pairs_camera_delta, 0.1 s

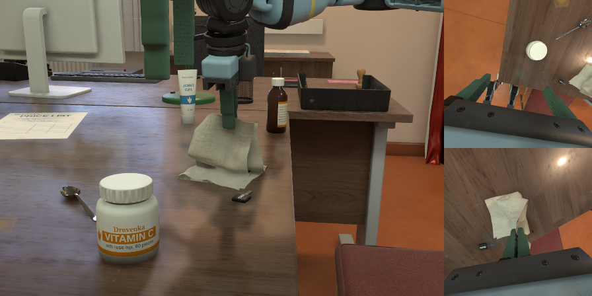R 14 -47 872, 5 89 44, 33 -44 84, 3. L -48 -85 486, -1 96 26, 11 -26 96, 110. Camera 283, 1 -96 -26

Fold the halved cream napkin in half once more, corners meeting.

R: position x=+3 y=-11 z=+8 rotation rx=+8.3 ry=+0.4 rz=-3.0 grip=+2 | L: position x=+0 y=+0 z=+0
